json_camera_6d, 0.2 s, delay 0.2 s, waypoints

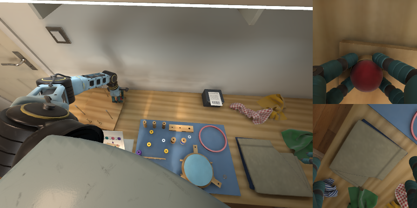R 542 226 363, 0 53 85, -52 -72 46, 112, tips 19 -66 131, 19 66 131, -19 66 131, -19 -66 131. L -270 -36 871, 1 54 84, -6 84 -54, 17, tips 19 17 130, 19 -17 130, -19 -19 130, -19 23 131. Base. Head 29 57. Camera 750, 0 -54 -84
{"right": {"position": [0.542, 0.226, 0.363], "rotation": [-0.852, 0.442, -0.280, -0.524, -0.720, 0.455], "gripper": 0.112, "thumb": [0.019, -0.066, 0.131], "index": [0.019, 0.066, 0.131], "middle": [-0.019, 0.066, 0.131], "ring": [-0.019, -0.066, 0.131]}, "left": {"position": [-0.270, -0.036, 0.871], "rotation": [0.998, 0.046, -0.043, -0.062, 0.840, -0.540], "gripper": 0.017, "thumb": [0.019, 0.017, 0.130], "index": [0.019, -0.017, 0.130], "middle": [-0.019, -0.019, 0.130], "ring": [-0.019, 0.023, 0.131]}, "base": [0.000, 0.000, 0.000], "head": [0.500, 1.000]}

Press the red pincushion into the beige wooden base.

{"right": {"position": [0.542, 0.226, 0.362], "rotation": [-0.851, 0.443, -0.282, -0.525, -0.720, 0.454], "gripper": 0.112, "thumb": [0.019, -0.066, 0.131], "index": [0.019, 0.066, 0.131], "middle": [-0.019, 0.066, 0.131], "ring": [-0.019, -0.066, 0.131]}, "left": {"position": [-0.271, -0.038, 0.868], "rotation": [0.997, 0.053, -0.047, -0.070, 0.841, -0.537], "gripper": 0.018, "thumb": [0.018, 0.016, 0.130], "index": [0.020, -0.017, 0.130], "middle": [-0.018, -0.017, 0.129], "ring": [-0.018, 0.022, 0.130]}, "base": [0.000, 0.000, 0.000], "head": [0.499, 0.998]}
